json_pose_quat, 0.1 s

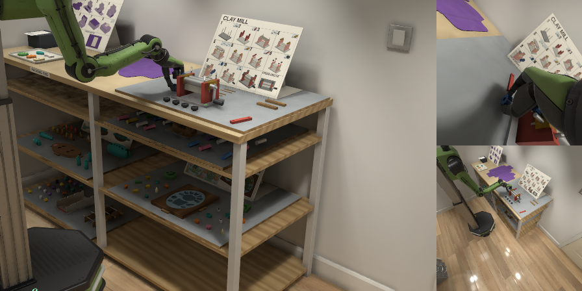R 587 -139 41, 15 -15 -98, 96 26 11, 12, tips 15 28 125, 15 66 125, 7 45 64, -10 42 57. Base. Camera -656 -1830 652, 61 70 -38, 76 -65 3
{"arm": {"position": [0.587, -0.139, 0.041], "rotation": [0.105, 0.607, 0.788, -0.012], "gripper": 0.012, "thumb": [0.015, 0.028, 0.125], "index": [0.015, 0.066, 0.125], "middle": [0.007, 0.045, 0.064], "ring": [-0.010, 0.042, 0.057]}, "base": [0.000, 0.000, 0.000]}

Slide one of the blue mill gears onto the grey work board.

{"arm": {"position": [0.586, -0.138, 0.032], "rotation": [0.104, 0.607, 0.788, -0.012], "gripper": 0.000, "thumb": [0.016, 0.036, 0.122], "index": [0.016, 0.059, 0.123]}}
